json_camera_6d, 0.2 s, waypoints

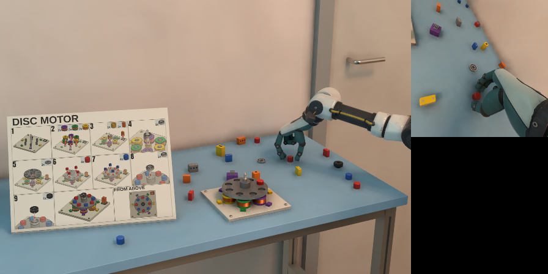R 272 60 2013, 1 94 35, -90 -15 42, 32, tips 15 24 125, 24 71 125, 6 70 126, -10 40 66, -22 39 60. Base. Camera 781, -1 -94 -35
{"arm": {"position": [0.272, 0.060, 2.013], "rotation": [-0.444, 0.316, -0.838, -0.896, -0.149, 0.418], "gripper": 0.032, "thumb": [0.015, 0.024, 0.125], "index": [0.024, 0.071, 0.125], "middle": [0.006, 0.070, 0.126], "ring": [-0.010, 0.040, 0.066], "little": [-0.022, 0.039, 0.060]}, "base": [0.000, 0.000, 0.000]}

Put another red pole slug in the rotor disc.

{"arm": {"position": [0.272, 0.059, 2.013], "rotation": [-0.445, 0.316, -0.838, -0.896, -0.151, 0.418], "gripper": 0.024, "thumb": [0.015, 0.032, 0.125], "index": [0.024, 0.065, 0.125], "middle": [0.006, 0.063, 0.126], "ring": [-0.010, 0.040, 0.066], "little": [-0.022, 0.040, 0.060]}, "base": [0.000, 0.000, 0.000]}
